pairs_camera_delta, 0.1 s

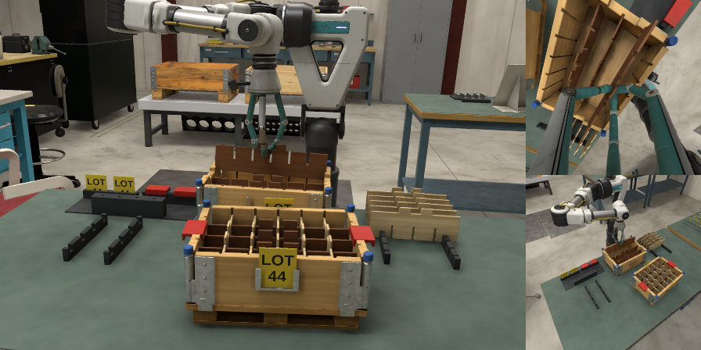R 6 -58 1241, 1 96 27, 13 -27 95, 1, tips 0 -9 199, 4 4 199, -5 4 198. Base. Camera 507, 2 -95 -31

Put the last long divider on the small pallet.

position x=-1 y=+0 z=+0 rotation rx=-0.2 ry=+0.4 rz=-1.1 grip=-1 thumb thumb_x=+0 thumb_y=+9 thumb_z=-3 index index_x=-8 index_y=-6 index_z=-4 middle middle_x=+9 middle_y=-6 middle_z=-4
